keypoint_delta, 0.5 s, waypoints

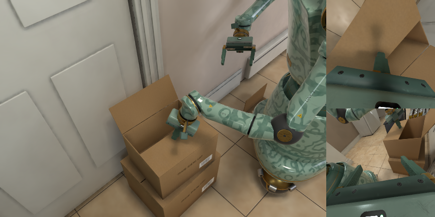R 273 778 927, -25 35 -90, -93 17 32, 110. L -11 866 606, -33 94 4, -87 -32 38, 0. Camera 1359, -5 75 66, 100 7 0

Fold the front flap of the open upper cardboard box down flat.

R500500500 L488455518497498503496498500
